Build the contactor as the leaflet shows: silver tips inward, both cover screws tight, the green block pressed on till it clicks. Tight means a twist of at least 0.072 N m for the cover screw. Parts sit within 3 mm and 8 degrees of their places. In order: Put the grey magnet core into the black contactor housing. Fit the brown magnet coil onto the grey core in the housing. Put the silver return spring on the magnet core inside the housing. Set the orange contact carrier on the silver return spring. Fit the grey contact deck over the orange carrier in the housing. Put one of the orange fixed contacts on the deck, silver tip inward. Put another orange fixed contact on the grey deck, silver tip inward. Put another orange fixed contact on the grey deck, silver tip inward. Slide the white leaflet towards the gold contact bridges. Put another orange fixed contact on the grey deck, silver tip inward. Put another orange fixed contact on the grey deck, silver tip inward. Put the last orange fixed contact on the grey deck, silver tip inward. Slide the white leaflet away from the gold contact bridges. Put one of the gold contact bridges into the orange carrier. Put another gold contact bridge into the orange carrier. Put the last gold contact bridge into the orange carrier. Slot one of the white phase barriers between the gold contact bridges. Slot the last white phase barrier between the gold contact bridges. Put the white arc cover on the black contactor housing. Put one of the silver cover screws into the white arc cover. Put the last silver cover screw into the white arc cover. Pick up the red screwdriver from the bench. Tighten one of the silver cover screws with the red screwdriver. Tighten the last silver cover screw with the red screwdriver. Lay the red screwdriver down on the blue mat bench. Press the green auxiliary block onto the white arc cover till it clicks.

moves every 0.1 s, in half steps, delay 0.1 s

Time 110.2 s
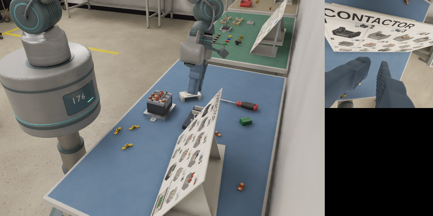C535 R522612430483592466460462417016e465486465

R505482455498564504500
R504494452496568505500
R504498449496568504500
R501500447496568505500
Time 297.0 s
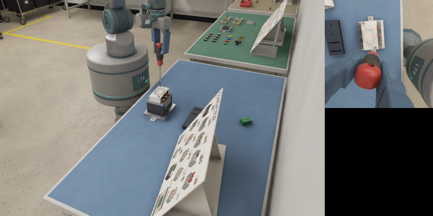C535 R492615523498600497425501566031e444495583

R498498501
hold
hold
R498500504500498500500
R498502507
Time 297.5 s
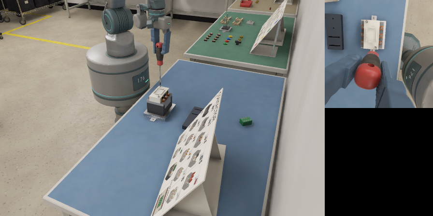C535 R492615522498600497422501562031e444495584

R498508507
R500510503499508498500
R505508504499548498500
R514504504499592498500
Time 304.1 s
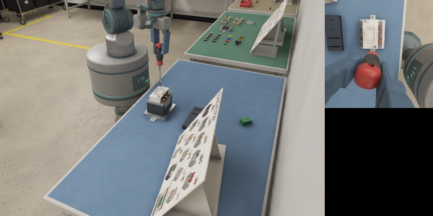C535 R492616523499600497424501565031e444495584

R514502507500590500500
R517504502501616499500
R517504499501622498500
R515504495501624496500
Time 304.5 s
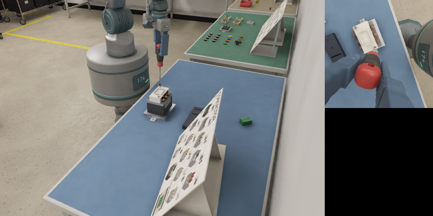C535 R494617524496600497466501594031e446495582

R513504492500624498500
R511504487502622498500
R508504485501622497500
R503504485501624497500
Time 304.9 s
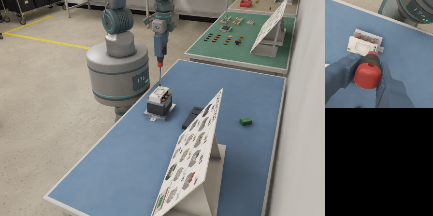C535 R498617521496600501549501587031e450495578

R499504484500624497500
R494504484501622498500
R491504485500622500500
R488504487500624500500
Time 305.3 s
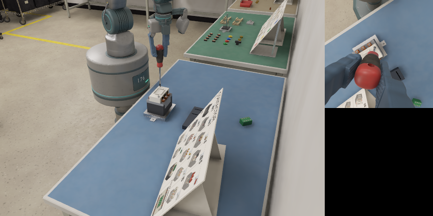C535 R498617518499600503598501520031e451496575

R484504490500624500500
R480504492502622500500
R479504497502622499500
R478504502502624499500
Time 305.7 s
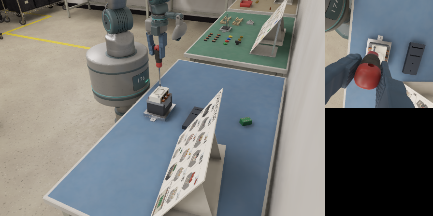C535 R496617515502600503579500439031e450496575

R479504506502624501500
R481504510502622501500
R482504512502622501500
R483504515502622498500
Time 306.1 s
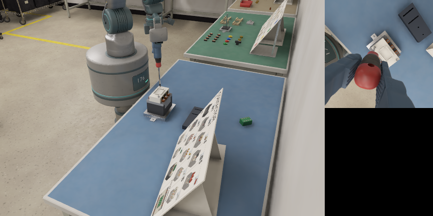C535 R492617515504600500505500400031e448495578

R487504516502616500500
R493504514502576499500
hold
hold
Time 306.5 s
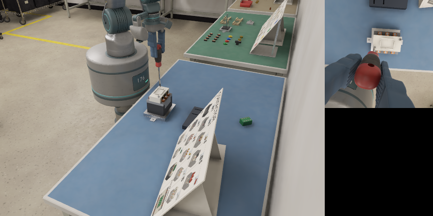C535 R489617517504600498439501421031e445495581

hold
R498494504
R500486503500494500500
R503486497500454500500
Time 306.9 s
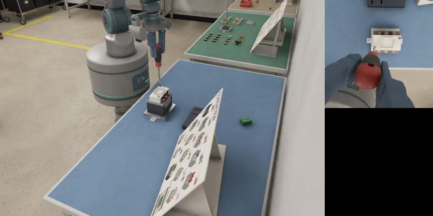C535 R489617517504600498435501424031e445495581

R508490491500408500500
R511496488501384502500
R515498489498380501500
R517498495498380500500
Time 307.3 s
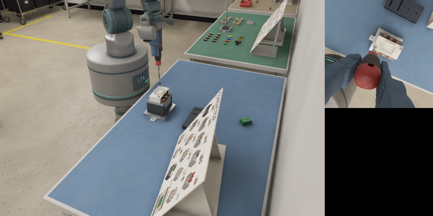C535 R491615515504600501481501402031e446495579

R518498498498380500500
R518498502500380500500
R517498506500380500500
R515496509500378500500
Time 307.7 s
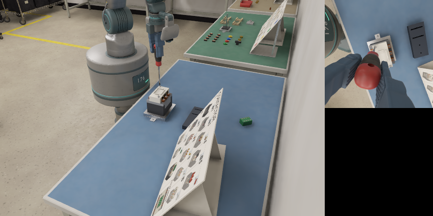C535 R495615514502600503562501421031e449496576

R513498515500378500500
R512498519500380500500
R510498520500380500500
R505496522500378500500
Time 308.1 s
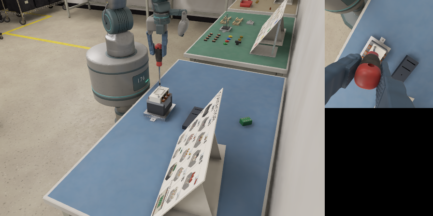C535 R498615516499600504600501495031e451496575

R498498522500378502500
R496498522499380502500
R492498519500380500500
R488496517500380500500
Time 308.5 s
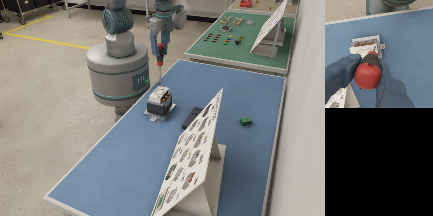C535 R498615520497600502569501572031e450496578

R484496517501378502500
R481496513499378503500
R481498508498380502500
R480498504498380502500
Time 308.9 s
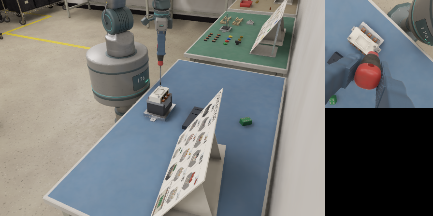C535 R496615523497600499490500600031e447495581

R479498500499386502500
R487498499499426502500
R494498500499470502500
hold
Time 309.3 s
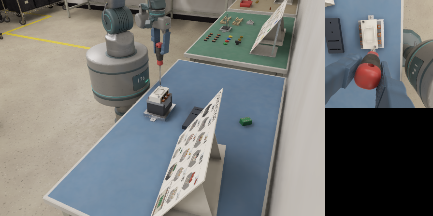C535 R492615523498600497428501570031e444495584

hold
R497498503
R497502503502500499500
R497508503
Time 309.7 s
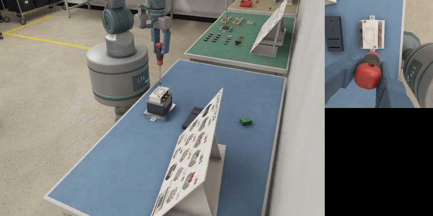C535 R492615523498600496425501566031e444495584

R500512503500506500500
R505508503499546498500
R514504504501590499500
R518502500501616499500
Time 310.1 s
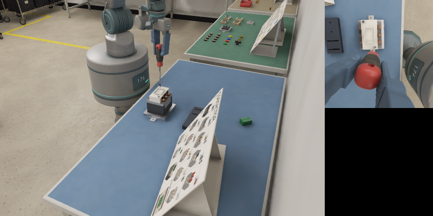C535 R492617523498600496427501569031e445495583

R518502497501622498500
R515502495501624496500
R511502489500622496500
R509502487500622498500
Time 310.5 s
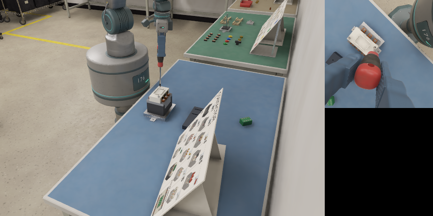C535 R496617523496600499510501600031e448495580

R506504486499622498500
R502504483499624498500
R498504483500622500500
R493504483500622500500
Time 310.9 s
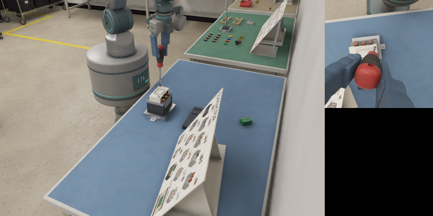C535 R498617519497600502581501558031e451496576

R489504484500622500500
R484504487500624500500
R482504490500624500500
R480504495500622502500
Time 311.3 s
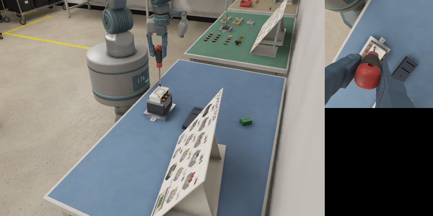C535 R497617516501600504597500477031e451496575

R479504497501622502500
R478504502501622502500
R476504506502622501500
R478504511502622501500
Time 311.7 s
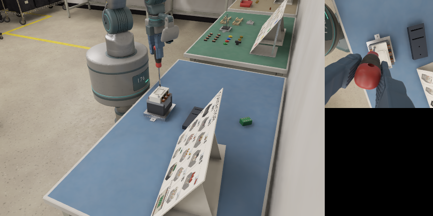C535 R494617514504600502546500411031e449496576

R480504513502622501500
R483504517504622500500
R487504518504614499500
R493504514503576501500
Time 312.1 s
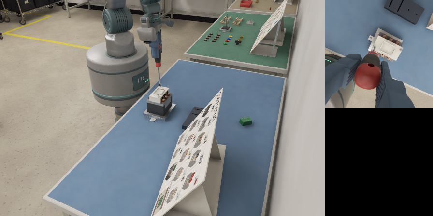C535 R490617516505600499473500404031e446495580

R497504509
hold
hold
R498494504
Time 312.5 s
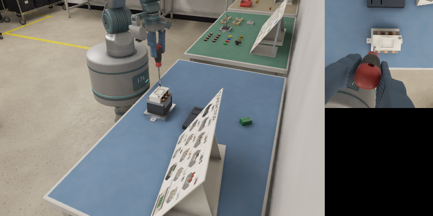C535 R489617517504600497435500424031e445495582

R498486504503492500500
R502484499501452502500
R505490491500410500500
R510496486500384500500
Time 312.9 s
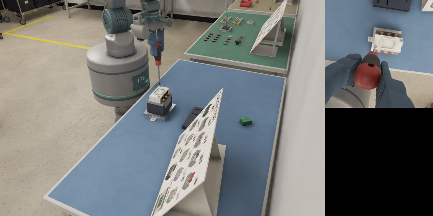C535 R489615517504600499453501412031e445495582

R514498488500380500500
R515498493498380500500
R516498498498380500500
R517498504498380500500
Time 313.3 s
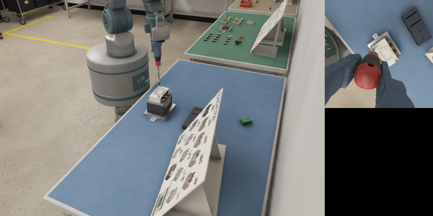C535 R492615514503600502524501403031e448495578

R519498507500380500500
R518498509500378500500
R515498511500378500500
R511498517500380500500
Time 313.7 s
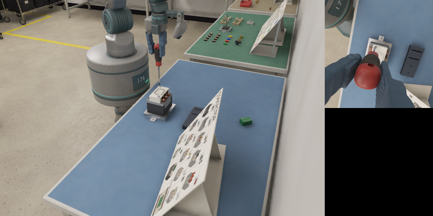C535 R496615515501600504593501464031e450496575

R507496519500380500500
R503496522500378500500
R500498522500378502500
R497498523499380502500
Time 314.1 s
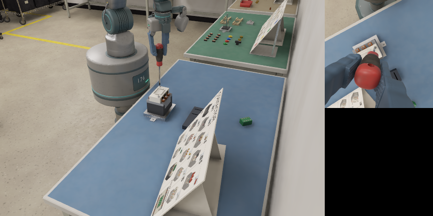C535 R498615519498600503588500547031e450496576

R494498520499380502500
R488496517500380500500
R486498516500378500500
R483496512501378502500
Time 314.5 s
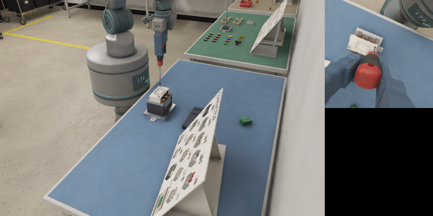C535 R497615522497600500523501597031e448495580

R481498508498378502500
R480498504498380502500
R480498502499388502500
R486496501499426502500
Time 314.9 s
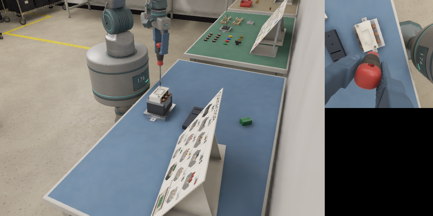C535 R494615524497600497450501586031e445495583

hold
hold
R500498503500500500500
hold
R498498501
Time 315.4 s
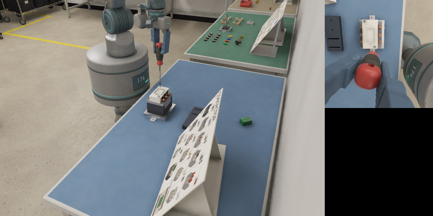C535 R492615524498600497425501566031e444495584

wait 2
R498500501
R497502500500498500500
R497508500
R498510501500508500500
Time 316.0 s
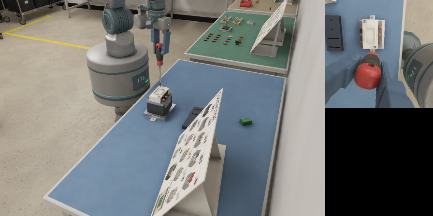C535 R492616523498600497424501565031e444495584

R505508503499548498500
R512502505499590499500
R517502502501616499500
R518502497501622498500
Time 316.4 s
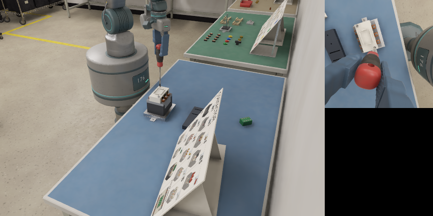C535 R494617524497600497457501590031e446495582

R515502493501622498500
R511502491500622498500
R509502487500622498500
R506502486499622498500
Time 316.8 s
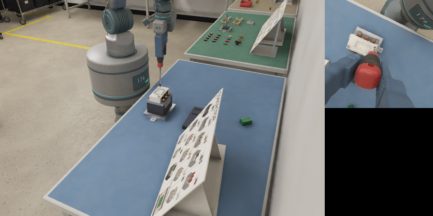C535 R497617522496600501530501595031e449495578

R503502485500622500500
R498504483500622500500
R493504485500622500500
R489504486500622500500
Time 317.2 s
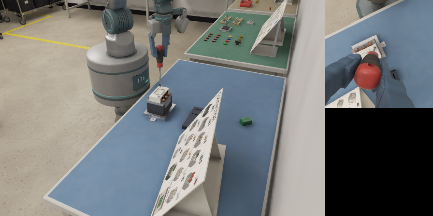C535 R498617518499600504595500530031e451496575

R486504489500622500500
R484504490500624502500
R482504494500624502500
R479504497503622501500
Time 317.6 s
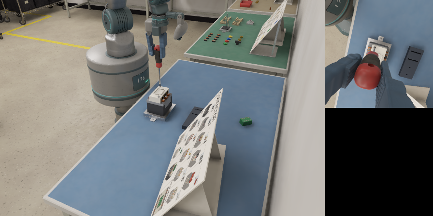C535 R496617515502600503585500448031e450496575

R478504502503622500500
R478504505502622501500
R481504510502622501500
R482504514502622501500
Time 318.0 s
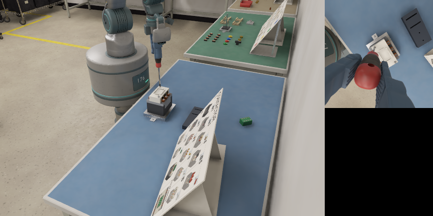C535 R492617514504600501517500401031e448495577

R485504517502622500500
R487504518504614499500
R492504514502574499500
R495504508503530501500
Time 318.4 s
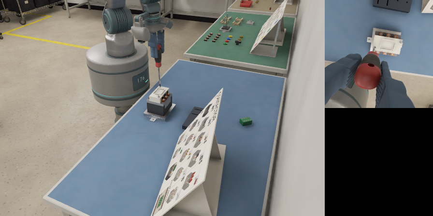C535 R490617517504600498446500416031e446495581

hold
hold
hold
R500494506
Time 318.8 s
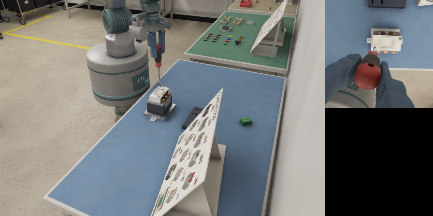C535 R489617517504600498436501423031e445495581

R498486504501494502500
R502484499501458502500
R506490492500416500500
R512496489500394500500
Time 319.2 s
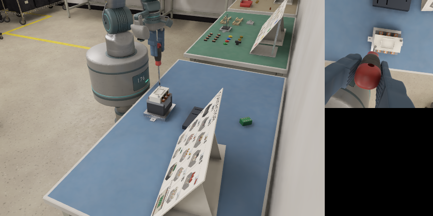C535 R490615517503600499451501413031e445495582

R514498492500390500500
R515498495500390500500
R516498498498390500500
R516496503498390500500
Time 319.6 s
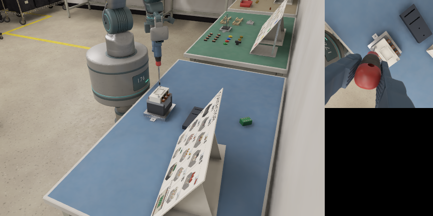C535 R493615515503600502527501404031e448495578

R515498506500388500500
R515496510500388500500
R514498511500390500500
R512498514500390500500
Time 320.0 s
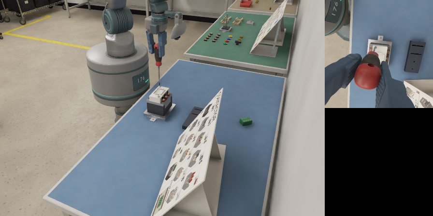C535 R496615515501600503587501451031e450496576

R507498516500390500500
R506498519500390500500
R503498520500390500500
R499498520500388502500
